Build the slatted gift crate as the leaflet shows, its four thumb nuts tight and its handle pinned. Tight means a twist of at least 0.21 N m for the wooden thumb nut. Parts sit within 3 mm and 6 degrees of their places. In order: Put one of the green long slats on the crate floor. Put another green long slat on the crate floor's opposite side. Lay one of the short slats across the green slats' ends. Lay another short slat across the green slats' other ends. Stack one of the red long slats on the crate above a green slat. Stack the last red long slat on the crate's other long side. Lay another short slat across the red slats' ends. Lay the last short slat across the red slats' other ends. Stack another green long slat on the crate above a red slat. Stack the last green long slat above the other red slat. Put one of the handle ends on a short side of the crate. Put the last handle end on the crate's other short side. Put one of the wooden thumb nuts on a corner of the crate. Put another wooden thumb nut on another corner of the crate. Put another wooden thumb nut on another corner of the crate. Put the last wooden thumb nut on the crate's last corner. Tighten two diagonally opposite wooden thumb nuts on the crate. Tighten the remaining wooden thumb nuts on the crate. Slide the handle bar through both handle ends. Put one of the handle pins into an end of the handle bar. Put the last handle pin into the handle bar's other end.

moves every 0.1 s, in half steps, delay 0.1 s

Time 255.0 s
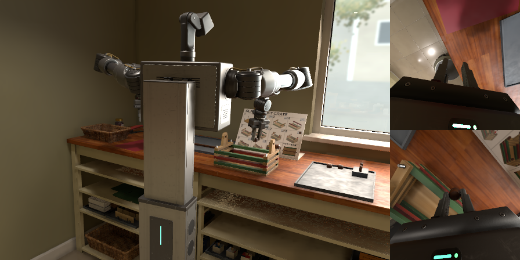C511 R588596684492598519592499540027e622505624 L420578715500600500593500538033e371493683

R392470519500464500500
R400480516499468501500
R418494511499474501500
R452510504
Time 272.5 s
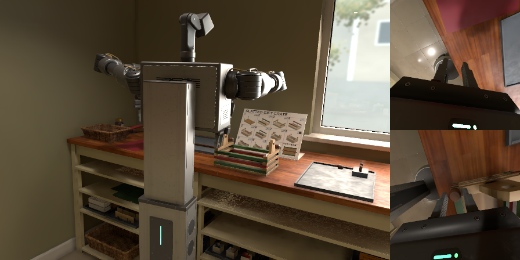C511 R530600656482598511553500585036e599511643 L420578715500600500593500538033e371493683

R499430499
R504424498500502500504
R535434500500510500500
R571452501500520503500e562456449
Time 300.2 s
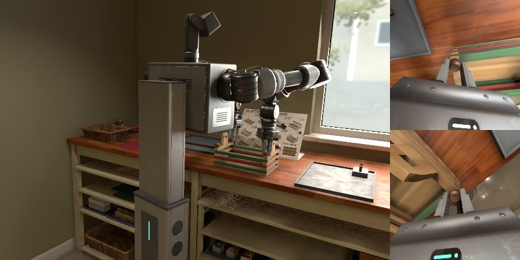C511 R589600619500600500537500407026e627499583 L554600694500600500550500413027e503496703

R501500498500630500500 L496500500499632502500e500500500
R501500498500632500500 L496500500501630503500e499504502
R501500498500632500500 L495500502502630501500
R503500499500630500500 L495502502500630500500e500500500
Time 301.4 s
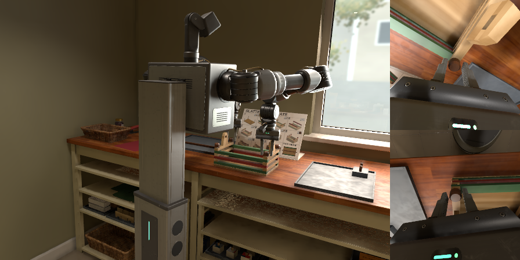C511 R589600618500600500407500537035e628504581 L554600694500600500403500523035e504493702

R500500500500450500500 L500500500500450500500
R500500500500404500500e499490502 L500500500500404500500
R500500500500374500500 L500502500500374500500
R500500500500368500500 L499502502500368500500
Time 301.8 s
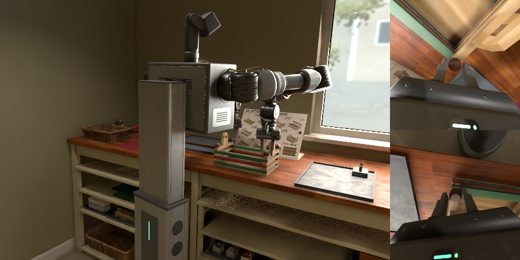C511 R589600618500600500402500519035e628504581 L554600694500600500400500505035e503495703

R497498501500368500500e495488507 L497502501500368500500
R500498500500368500500 L499498502502368501500
R500500500500368500500 L501498498500368500500
R500500500500368500500e496490505 L502500496500368500500
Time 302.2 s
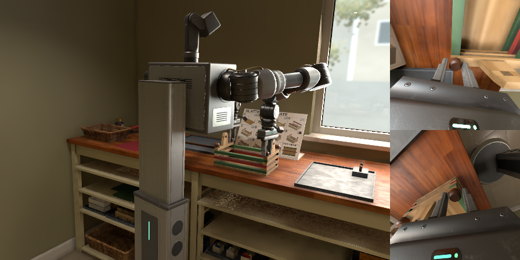C511 R589600619500600500430500428035e628502582 L554600694500600500441500419035e501501705

R500500500500366500500 L499500497500366500500
R498500499500368500500 L498502499500368500500e497514503
R498500499500370500500e497488503 L497500501500368500500e500502500
R498498499502368501500 L501498498500368500500e503500497
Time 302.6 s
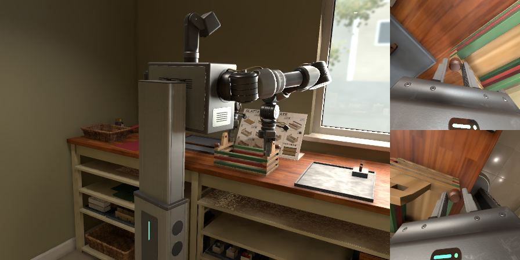C511 R589600618500600500512500401035e627500583 L554600694500600500526500403035e500506707

R501498498500368500500 L501496498500370500500e503500497
R501500498500368500500 L501500498500370500500e500502500
R502500501500368500500 L500500500500368500500e500500500
R500500500500368500500 L500500500500366500500e500502500
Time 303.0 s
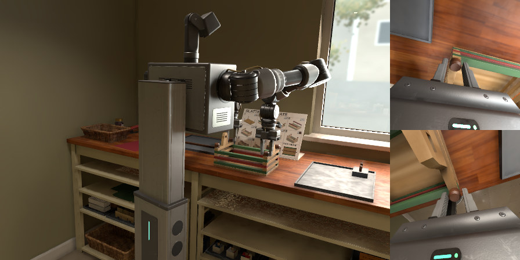C511 R589600618500600500584500446035e626498583 L554600693500600500591500458035e500506707

R499500502500366500500 L500500500500366500500e500496500
R498500499500368500500 L498500499500368500500e500502500
R500498500500368500500 L498500499500368500500e500500500
R500498500500368500500 L498500499500368500500e497504503
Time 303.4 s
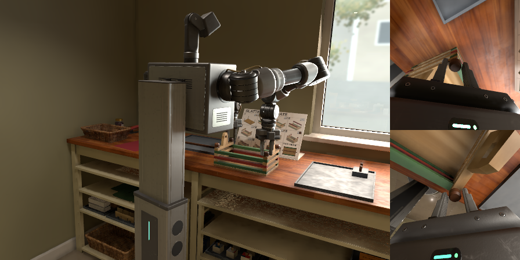C511 R589600618500600500595500531035e625496584 L554600693500600500590500544035e500506707

R500498500500368500500 L500500500500368500500e500498500
R501500498500368500500 L500498500500368500500e500500500
R499500497499368502500 L502498501500368500500e500494500
R498502499499368502500 L500500500500368500500
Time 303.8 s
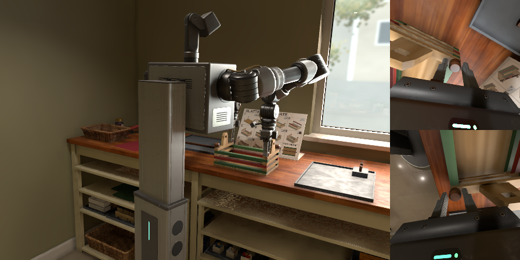C511 R589600618500600500536500593035e625494585 L554600694500600500522500597035e499506707

R500500500500366500500 L499500502500366500500
R499500502500376500500e495488507 L499500502498376499500e497508503
R499500502500416500500 L499500502498416499500
R499498502500464500500 L500500500500464500500
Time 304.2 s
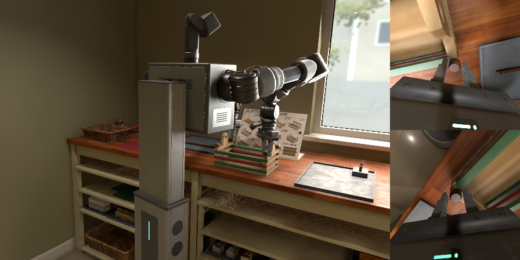C511 R589600618500600500452500588035e624492586 L554600694500600500440500580035e499509708

R501500498
R501500498500500500500
hold
L500498500500500500500
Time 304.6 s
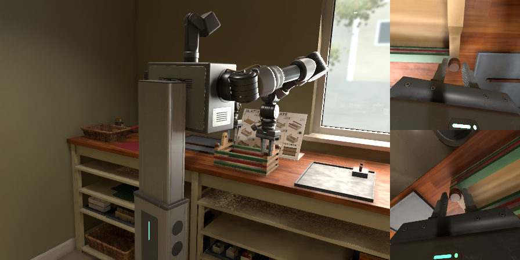C511 R589600618500600500438500579035e623492586 L554600694500600500428500569035e499508707

R500500500500500500465 L498498499500500500466
hold
R500498500 L501500498
hold
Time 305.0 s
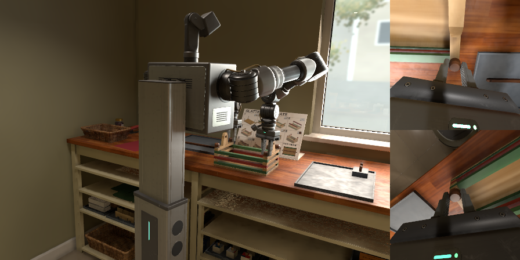C511 R589600619500600500438500579027e623492586 L554600693500600500428500569027e499508707

R501498498500508500500 L500500500500508500500
R500498500500550500500 L500500500500548500500e503484497
R500498500500596500500 L500502500500596500500
R500498500500624500500 L500502500500624500500
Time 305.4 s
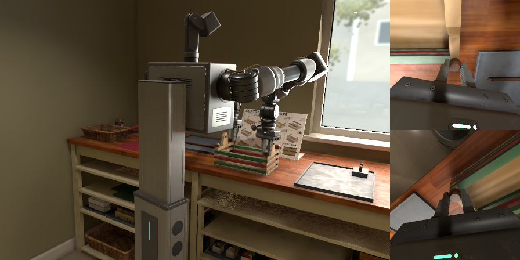C511 R589600619500600500447500585027e624492586 L554600693500600500435500576026e499507707

R500498500500630500500e504508495 L500500500500630500500e509470489
R500498500500632500500 L500500500500632500500
R502498501500634500500 L498500499500634500500
R503498499500632500500e504508495 L498500499500632500500e510470487
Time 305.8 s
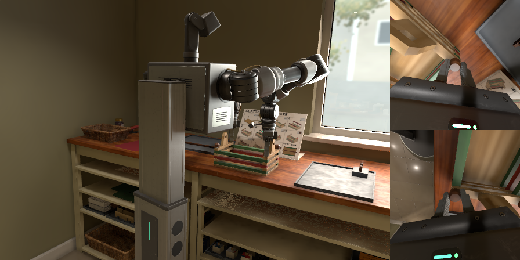C511 R589600619500600500518500598027e625494585 L554600693500600500503500600026e501501705

R503498499500632500500 L498502499500632500500
R501498498500634500500 L498502499500634500500e508482491
R500498500500634500500 L498502499500634500500
R500498500498634499500 L498502499500634500500e500500500
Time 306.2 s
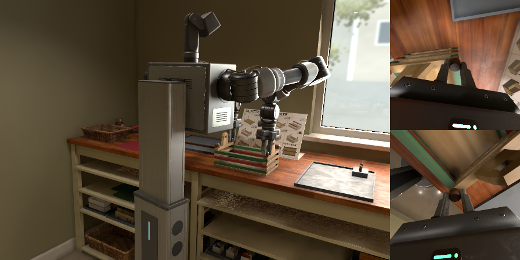C511 R589600619500600500592500539027e626496584 L554600693500600499586500551026e503496703

R500498500500632500500 L500502500500632500500
R500498500500634500500e503504497 L500502500500632500500e499506502
R500498500500634500500 L500502500500634500500e499506502
R500498500500632500500 L500502500500632500500
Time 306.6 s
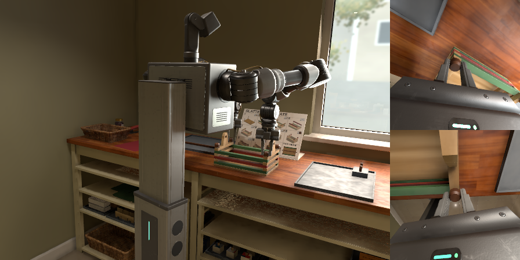C511 R589600619500600500588500452027e627498583 L554600693500600500594500465026e504495703

R498498499500634500500 L500502500500634500500e500502500
R500500500500632500500 L500502500500632500500
R501500498500632500500e503506497 L500502500500630500500e497504503
R501500498500632500500 L500502500500632500500e499504502
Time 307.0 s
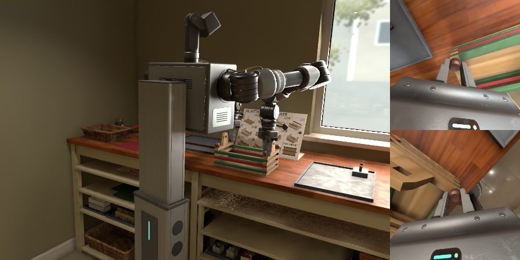C511 R589600619500600500519500402027e627500583 L554600693499600500533500406026e504496703

R501500498500634500500 L500500500498634499500e497502503
R501500498500632500500 L501500498498632499500e497502503
R501500498500632500500 L501500498500632500500
R501500498500632500500 L499500497500632500500e499504502
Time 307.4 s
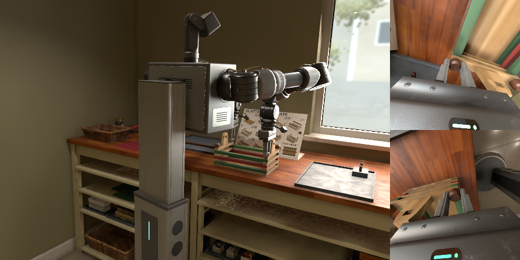C511 R589600619500600500436500423027e627502582 L554600693500600500448500415026e503496703

R501500498500632500500 L499502497500632500500
R499500497500632500500e504510495 L499502497500632500500
R499500497500626500515 L499502497500626500515
R499500497500584500508 L501502498500584500509
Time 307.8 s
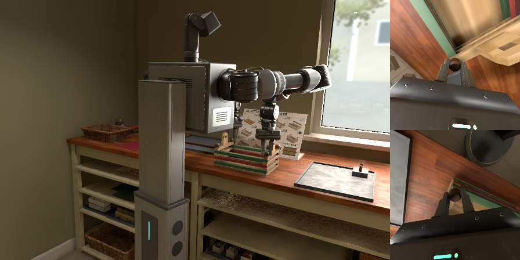C511 R589600619500600500400500501027e628504581 L554600693500600500401500486026e504494702

R499500497500536500500 L501502498500538500500
hold
hold
R499500502500500500500 L499498502
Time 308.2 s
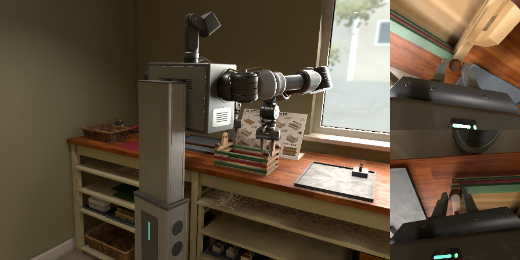C511 R589600618500600500407500537035e628505581 L554600693500600500403500524035e505492701

R499500502500492500500 L499498502500490500500
R500500500500452500500e499492502 L499498502500450500500
R500500500500404500500 L499500502500404500500
R500498500500376500500 L499500502500376500500
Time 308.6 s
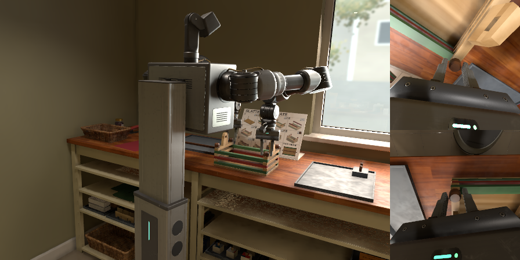C511 R589600618500600500404500527035e628505581 L554600693500600500401500513035e505493701

R499498502500368500500e496486505 L498500499500368500500
R499498502500368500500 L498500499500368500500
R500500500500366500500 L498500499500368500500
R499500497500368500500e497490503 L500500500500368500500
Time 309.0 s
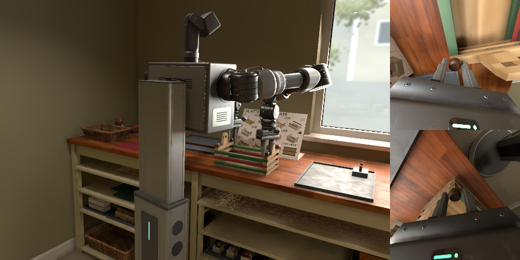C511 R589600619500600500416500446035e628502582 L554600693500600500425500434035e502498704

R501500498500368500500 L502498501500368500500
R500500500500366500500 L501500498500366500500
R500500500500368500500e497490503 L499500497500368500500
R499498502500368500500 L498502499500368500500e497514503
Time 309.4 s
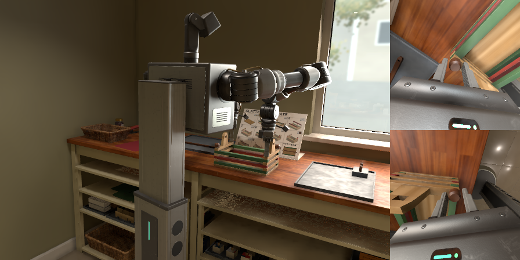C511 R589600619500600500490500401035e627501582 L554600693500600500504500400035e500505706

R497498501500366500500 L500500500500366500500e500504500
R498500499500368500500 L502500501500368500500e503498497
R499500497500368500500 L501500498500368500500e500502500
R501500498500368500500 L500502500500368500500e500500500
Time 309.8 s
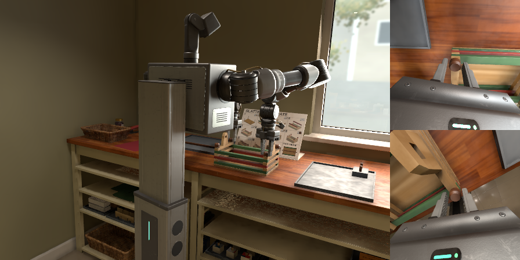C511 R589600619500600500562500422035e626499583 L554600693500600500573500431035e500506707

R501498498500368500500 L500500500500368500500e500498500
R500500500500368500500 L499500502500368500500e500498500
R498500499500368500500 L498500499500368500500e500502500
R500500500500368500500 L498498499500368500500e497502503
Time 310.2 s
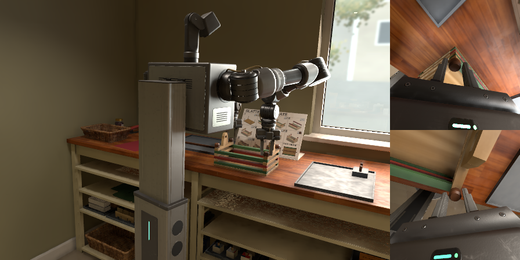C511 R589600618500600500600500498035e626497584 L554600693500600500599500512035e500506707

R500498500500368500500 L498498499500368500500e500500500
R500498500500368500500 L500500500500368500500e500498500
R500498500500368500500 L500502500500368500500e500500500
R500500500500368500500 L500502500498368499500e501502498
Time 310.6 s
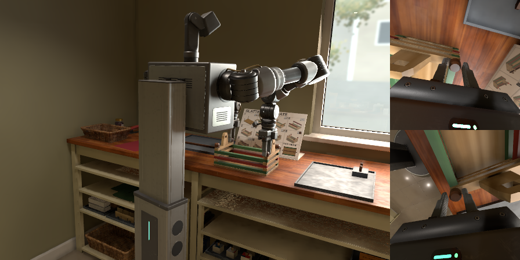C511 R589600619500600500565500576035e625494585 L554600693500600500553500585035e500507707

R500500500500368500500 L500500500498368499500e500500500
R501502498500368500500 L500500500500368500500
R500500500500376500500 L500498500500376500500
R500502500500416500500 L498500499500416500500
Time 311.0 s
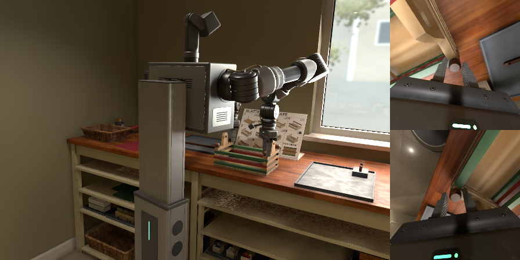C511 R589600618500600500482500598035e624492586 L554600693500600500468500595035e499507707

hold
L500500500500492500500
hold
hold
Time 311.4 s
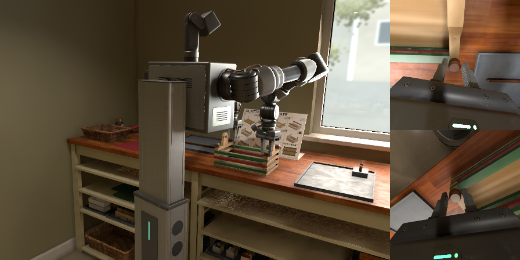C511 R589600619500600500438500579035e624492586 L554600694500600500428500569035e499510708

R500500500500500500465 L501500498500502500465
R500500500500508500500 L501500498500510500500
R500500500500548500500e497500501 L500500500500550500500e503484497
R500500500498596499500 L500498500500596500500
R500500500500626500500 L500498500500624500500
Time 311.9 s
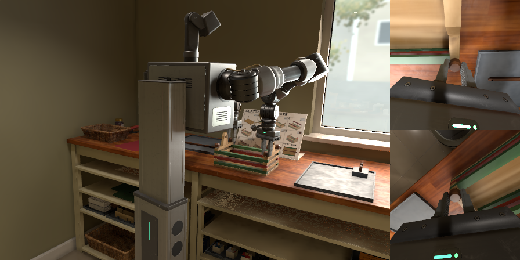C511 R589600619500600500447500585027e624492586 L554600693500600500435500576027e499509707

R500500500500632500500 L498498499500632500500e508472492
R501500498500634500500 L498498499500634500500
R501500498500632500500e504508495 L498498499500632500500
R501500498500632500500 L498496499500632500500e509466489
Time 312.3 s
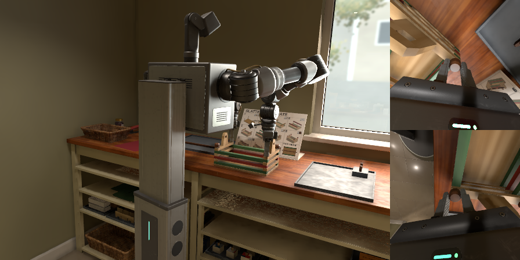C511 R589600619500600500518500598027e625495585 L554600693500600500504500600027e500504706

R501500498500632500500 L498496499502632501500
R501500498500634500500 L500498500502634501500
R499500497500632500500e503508497 L500498500502632501500
R498500499500632500500 L500498500500632500500e505484493
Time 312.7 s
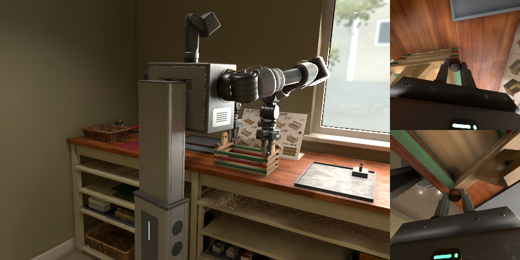C511 R589600619500600500592500538027e626497584 L554600693500600500586500551027e502498704

R498500499500634500500 L500498500500634500500e501494498
R498500499500632500500 L499498502500632500500
R498500499500634500500 L499498502500634500500e497502503
R498500499500632500500 L500498500500632500500
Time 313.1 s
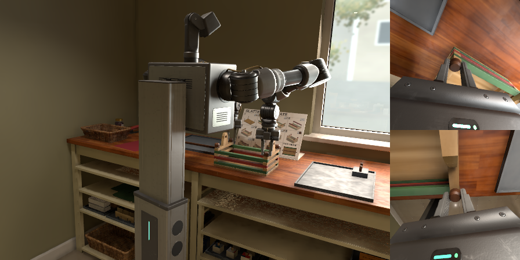C511 R589600619500600500593500463027e626498583 L554600693500600500597500476027e503496703

R498500499500632500500 L500498500500632500500e497502503
R498500499500634500500 L498498499500634500500e500498500
R498500499500634500500 L498498499500632500500e497498501
R498500499500632500500 L499498497500632500500e497498501
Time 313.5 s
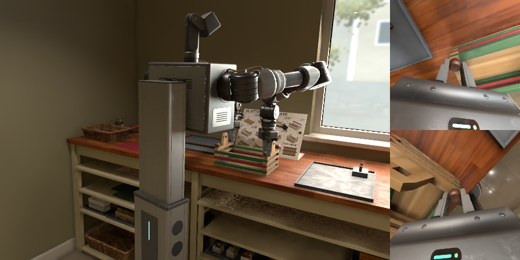C511 R589600619500600500530500405027e627501583 L554601693499600500543500410027e503497703

R498500499500632500500 L501498498500634500500
R498500499500632500500e503506499 L501498498498634499500e500500500
R497500501500634500500 L501500498498632499500e500498500
R497502501500632500500 L501498498500632500500e496506505
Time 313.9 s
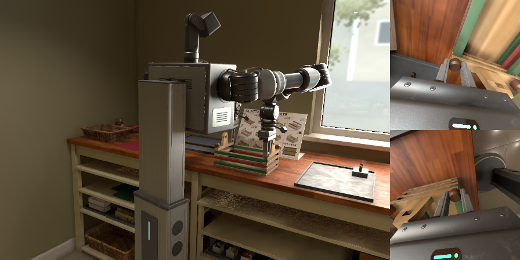C511 R589601619500600500436500423027e628503582 L554601693500600500447500415027e504496702

R498502499502632501500 L501498498500632500500
R500502500502634501500 L501498498500634500500
R500502500502626501514e502510496 L501498498498626499514
R500502500500584500508 L501498498500584500508
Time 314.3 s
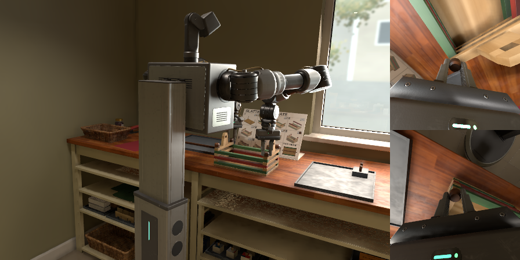C511 R589601619500600500400500501027e628505581 L554601693500600501401500486027e504495702

R500502500500538500500 L501498498500538500500
L498500499
hold
hold
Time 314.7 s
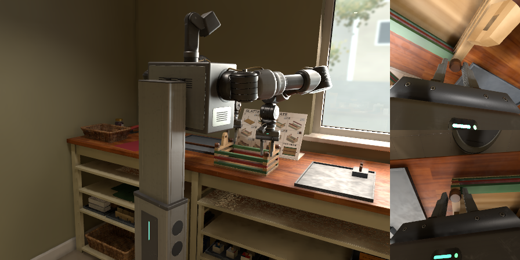C511 R589601619500600500407500538035e628505581 L554600693500600500403500524035e505492701

R500498500500492500500 L500500500500492500500
R500498500500450500500 L500500500500450500500
R500500500500404500500 L499500502500404500500
R498500499500374500500 L499500502500374500500
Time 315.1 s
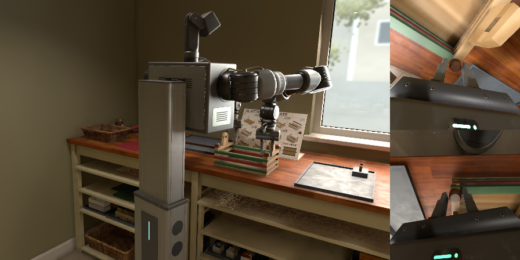C511 R589601619500600500404500528035e628505581 L554600693500600500401500513035e505493701

R497500501500368500500e499488502 L499500502500368500500
R500500500500368500500 L497500501500370500500
R500500500500368500500 L497498501500368500500e492524509
R501498498500368500500 L498500499500368500500
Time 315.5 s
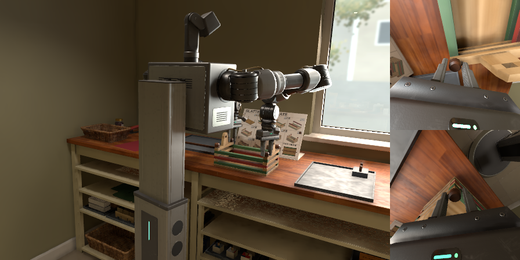C511 R589601619500600500416500446035e628503582 L554600693500600500425500434035e502499704

R501498498500366500500e497484503 L501500498500366500500
R500498500500366500500 L501500498500368500500
R500500500500368500500 L501500498500368500500
R500500500500368500500e497490503 L500500500500366500500e495524507
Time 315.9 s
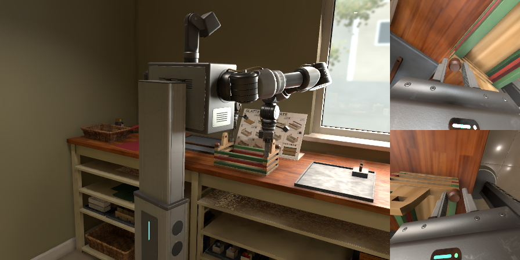C511 R589601618500600500489500401035e627501582 L554600693500600500503500400035e501504706

R500498500500368500500 L500500500500366500500e500510500
R500498500500368500500 L502500501500368500500e500502500
R498500499500368500500 L500500500500368500500e500496500
R498500499500368500500 L500500500500368500500
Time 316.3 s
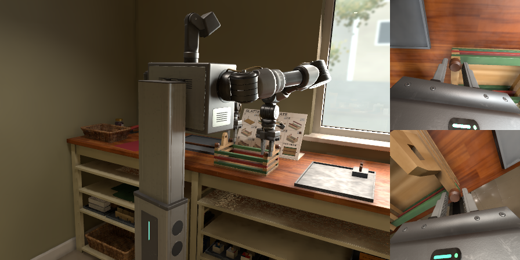C511 R589601618500600500570500429035e627499583 L554600693500600500580500440035e500507707

R499498497500368500500 L500500500500370500500e500498500
R499498497500368500500 L500502500500368500500e500502500
R500498500500368500500 L500498500500368500500e501492498
R500500500500366500500e497488503 L500498500499366502500e500502500
